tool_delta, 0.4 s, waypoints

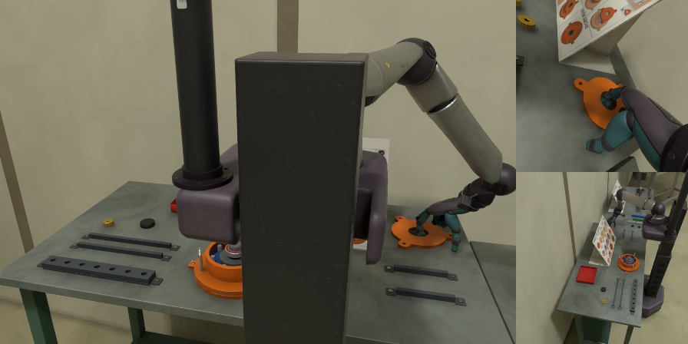R 470 570 944, 0 100 0, -63 0 78, 82, tips 15 -1 124, 24 96 125, 6 95 125, -10 40 66, -21 39 59. Base. Camera 586, -1 36 93, 100 1 0

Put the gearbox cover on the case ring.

R515490493500500500499t500500500i501498500m500500500r500500500l501500500 B500500500
